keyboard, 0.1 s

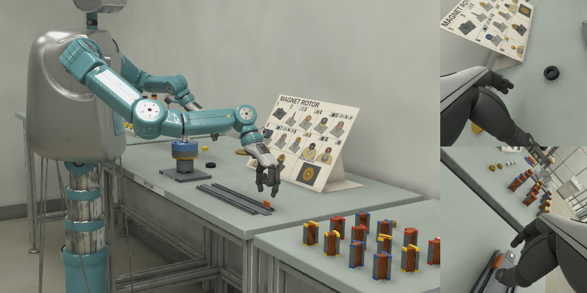R 140 492 1790, -1 100 0, 52 0 -85, 29, tips 15 16 124, 15 77 126, 6 44 74. L -73 458 2432, 0 100 0, -95 0 32, 96, tips 15 13 123, 22 -106 124, 4 -106 125. Base. Camera 551, 0 20 98, 100 -1 0

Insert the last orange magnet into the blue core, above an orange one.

R> f9 x4 thumb 0 2 0 index 0 -3 0
